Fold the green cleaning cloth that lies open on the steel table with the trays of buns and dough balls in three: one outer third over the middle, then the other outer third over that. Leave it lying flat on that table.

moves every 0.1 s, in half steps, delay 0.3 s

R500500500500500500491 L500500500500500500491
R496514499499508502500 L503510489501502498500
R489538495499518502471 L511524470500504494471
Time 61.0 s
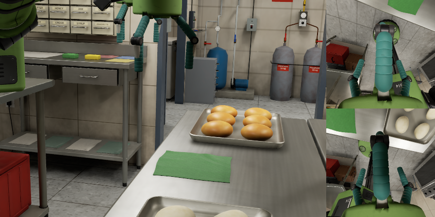C513 R496525439500600500553500415102e460482381 L481520522500600500553500415102e434479572

R498574501498538506500 L523552438500506487500
R516610515496556507471 L536580409498510479469
R536616532495564509500 L539590399499512477500
R549600540495558509500 L535584410498512479500
R552574541498550508500 L530572428497510482500
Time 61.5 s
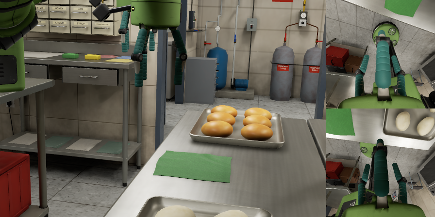C513 R496534440498600499538500408063e460483381 L483526515506600500551497414062e437482568

R550558540498544506500e580670547 L524562440496508484500
R553558545498546506480e573658564 L521568437496508484480
R571570561496556507500e575632585 L528588423498510480500e523538453
R594584576493568508480e576596600 L536612409497512476480
R607596587493576510500e575562606 L540632401498514472500
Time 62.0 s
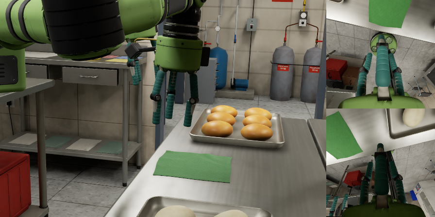C513 R506550447491600499503499400042e477510389 L490541500518598498544490411042e443489560

R608602585493580510500e565542603 L539640407497516470500
R596604577493576508500 L531638417496516472500
R578598561494568507500 L522622434497514474500
R554582541496552505500 L514598452498510480500
R534560525498536501500 L509568469498506487500
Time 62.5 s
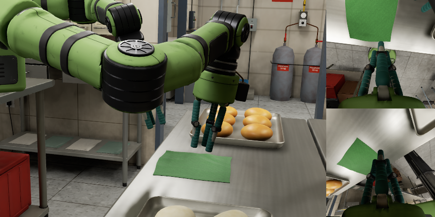C513 R525568463483599501455493411022e491525409 L497566482534594494533482407022e447501547

R517536512 L507538485498504491500
hold
hold
L498502499
hold
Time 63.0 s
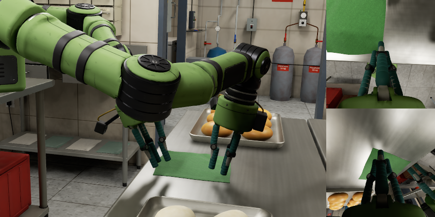C513 R532580468481598504435490425022e493530417 L499579475543590491526478406022e447510542

hold
R503512497 L502512501
R503524497 L502524501e499528498
R503532497 L502532501e496538499
R502530499 L502530501
